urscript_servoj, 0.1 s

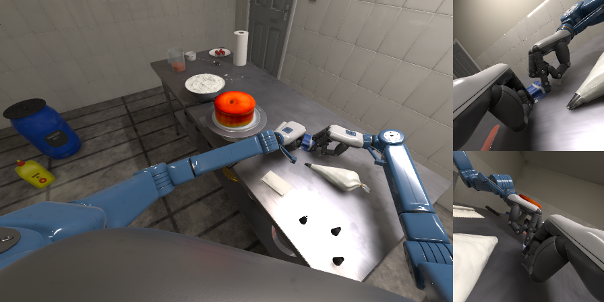R joints 35 30 -16 67 103 -81 -70, 791 -252 15, 2 57 -82, 28 79 55, 0, tips 30 62 114, 24 70 177, 9 62 105, -14 57 94, -32 55 85. L joints 43 15 -62 91 10 -39 43, 807 -180 16, 36 -36 -86, -73 46 -50, 0, tips 30 -63 114, 24 -69 177, 8 -62 105, -14 -57 94, -31 -55 84. Torso joints 383. Camera 135 16 655, 65 16 -75, 23 -97 0
servoj([0.6118, 0.5239, -0.2723, 1.1654, 1.7943, -1.4088, -1.2304]) # right
rq_move(255) # right
set_thumb([0.030, 0.062, 0.114]) # right
set_index([0.024, 0.070, 0.177]) # right
set_middle([0.009, 0.062, 0.105]) # right
set_ring([-0.014, 0.057, 0.094]) # right
set_little([-0.032, 0.055, 0.085]) # right
servoj([0.7580, 0.2615, -1.0798, 1.5826, 0.1802, -0.6761, 0.7551]) # left
rq_move(255) # left
set_thumb([0.030, -0.063, 0.114]) # left
set_index([0.024, -0.069, 0.177]) # left
set_middle([0.008, -0.062, 0.105]) # left
set_ring([-0.014, -0.057, 0.094]) # left
set_little([-0.031, -0.055, 0.084]) # left
set_torso([0.383])

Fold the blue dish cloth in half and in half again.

servoj([0.6109, 0.5237, -0.2733, 1.1646, 1.7920, -1.4078, -1.2311]) # right
set_index([0.024, 0.068, 0.177]) # right
set_middle([0.009, 0.062, 0.106]) # right
servoj([0.7574, 0.2686, -1.0793, 1.5856, 0.1855, -0.6742, 0.7525]) # left
set_index([0.024, -0.068, 0.177]) # left
set_little([-0.031, -0.055, 0.085]) # left
